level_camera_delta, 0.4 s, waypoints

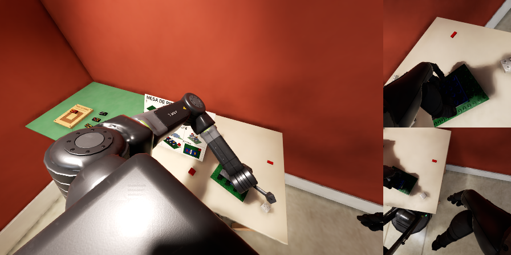R 470 421 -23, -59 77 -25, 46 58 67, 96, tips 15 -12 123, 21 106 124, 4 106 125, -13 107 122, -28 104 102. L 233 649 180, -7 99 -9, -63 -12 -77, 24, tips 16 -20 107, 17 -73 108, 7 -45 63, -10 -43 56, -22 -41 51. Base. Head 40 52. Camera 723, 0 79 62, 100 0 0

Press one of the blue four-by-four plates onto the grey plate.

R500500500 L500505500500500500485t500492497i501509497m500500500r500500500l501501501 B500500500
